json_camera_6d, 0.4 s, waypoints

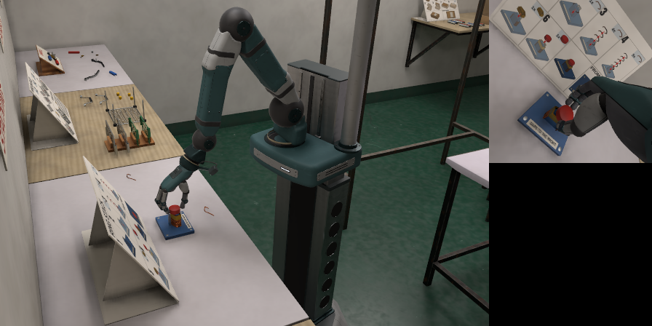R -223 140 1508, -3 87 49, -88 21 -42, 36, tips 16 21 124, 21 72 125, 5 72 125. Base. Camera 916, 2 -88 -47
{"arm": {"position": [-0.223, 0.140, 1.508], "rotation": [0.470, 0.444, -0.763, -0.882, 0.210, -0.422], "gripper": 0.036, "thumb": [0.016, 0.021, 0.124], "index": [0.021, 0.072, 0.125], "middle": [0.005, 0.072, 0.125]}, "base": [0.000, 0.000, 0.000]}

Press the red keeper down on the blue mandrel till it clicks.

{"arm": {"position": [-0.223, 0.140, 1.509], "rotation": [0.469, 0.445, -0.763, -0.883, 0.209, -0.421], "gripper": 0.015, "thumb": [0.015, 0.032, 0.122], "index": [0.021, 0.065, 0.124], "middle": [0.004, 0.065, 0.125]}, "base": [0.000, 0.000, 0.000]}
